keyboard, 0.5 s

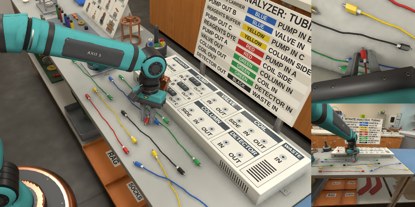R -27 748 790, -6 99 -12, -91 0 42, 24. Camera 769, 0 65 76, 100 0 0

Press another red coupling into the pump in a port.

> d1 w1 x24
